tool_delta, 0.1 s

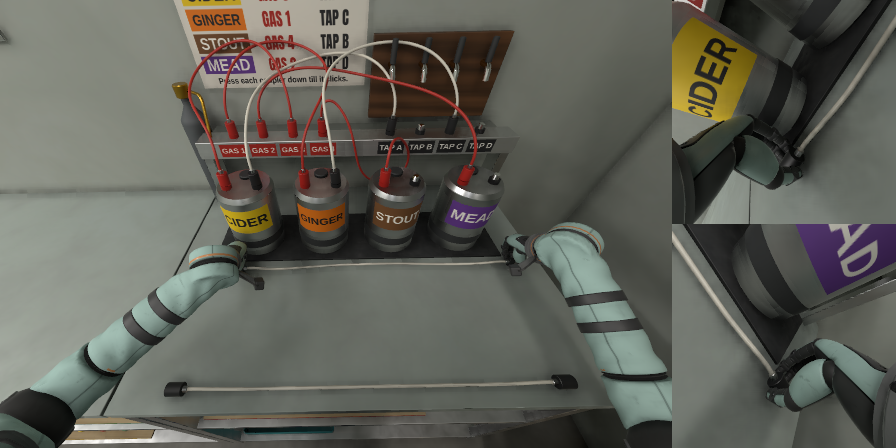R 440 521 379, 26 97 0, -1 0 100, 17, tips 13 25 104, 18 54 105, 3 55 105. L -254 519 369, -26 96 12, 2 13 -99, 17, tips 12 -23 104, 18 -52 106, 3 -53 105. Base. Head 0 32. Camera 536, -1 71 71, 100 2 0

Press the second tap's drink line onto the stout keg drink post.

R500500500500500500485t502516495i499490497m500494498 L500504501498499500485t502484495i499513495m500505498 E500500
